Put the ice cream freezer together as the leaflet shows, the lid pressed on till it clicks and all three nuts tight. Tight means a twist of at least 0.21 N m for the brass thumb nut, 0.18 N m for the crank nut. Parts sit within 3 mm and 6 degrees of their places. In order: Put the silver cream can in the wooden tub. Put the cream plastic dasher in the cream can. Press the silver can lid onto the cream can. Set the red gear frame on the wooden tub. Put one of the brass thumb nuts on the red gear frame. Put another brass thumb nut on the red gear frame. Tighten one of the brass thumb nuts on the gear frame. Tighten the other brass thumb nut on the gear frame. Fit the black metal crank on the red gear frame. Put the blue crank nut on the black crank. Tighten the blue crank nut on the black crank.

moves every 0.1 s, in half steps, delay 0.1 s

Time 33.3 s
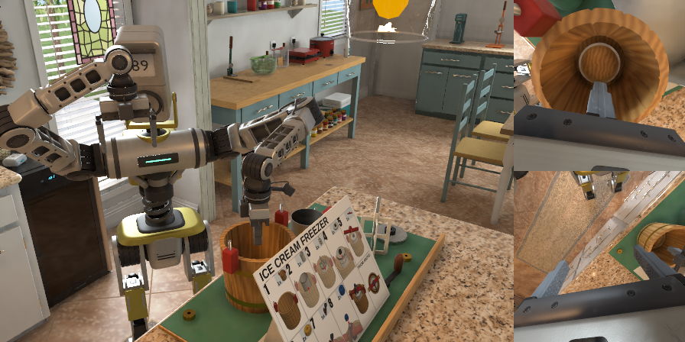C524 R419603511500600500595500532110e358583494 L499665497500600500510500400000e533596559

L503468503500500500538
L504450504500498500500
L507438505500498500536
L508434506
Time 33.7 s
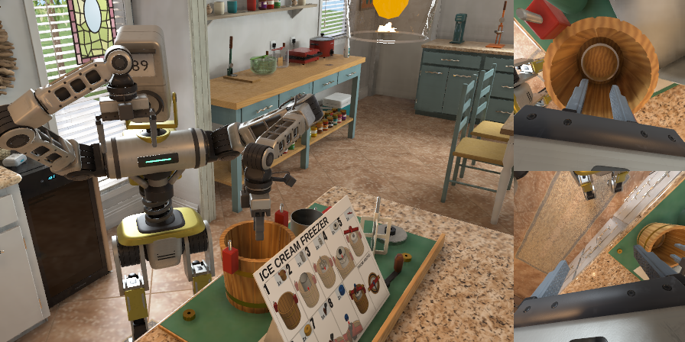C524 R419603511500600500595500532110e358583494 L499656498500600500511500401052e533594561

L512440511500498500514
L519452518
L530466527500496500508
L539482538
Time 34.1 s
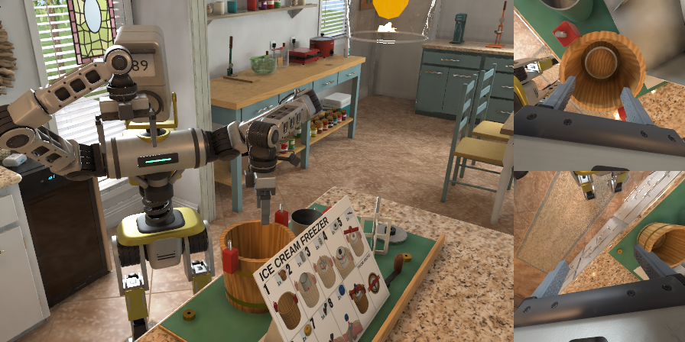C524 R419603511500600500595500532110e358583494 L503644501500600500512500401085e533591566

L547494544501496499507
L551498546500494500500
L553498544500494500508
L553498544e517524552
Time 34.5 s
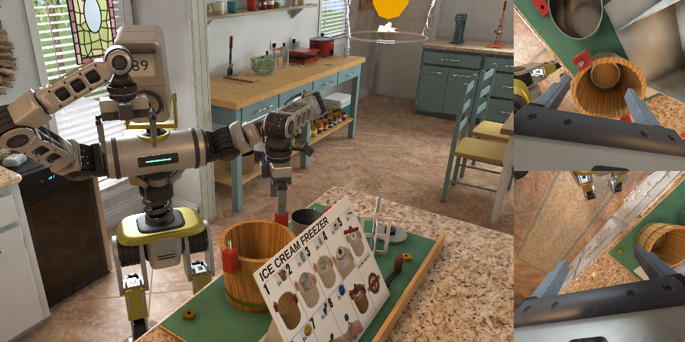C524 R419603511500600500595500532110e358583494 L512643509500600499515499401092e539595577

L551498546501496499508
L548500545501494499500
L546506542
L542520538500498500500
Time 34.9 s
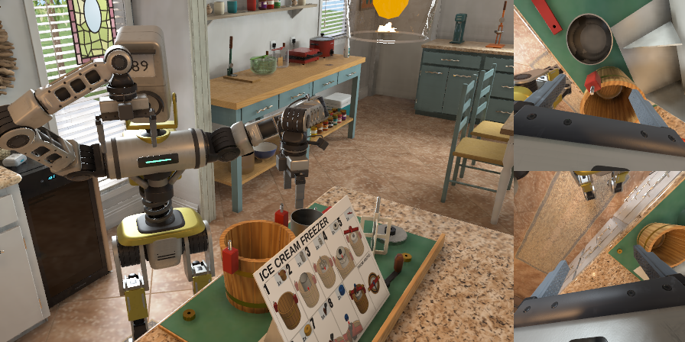C524 R419603511500600500595500532110e358583494 L524643521500600500519500402108e542602588

L536534532500498500500
L531546529
L527554527
L521550521
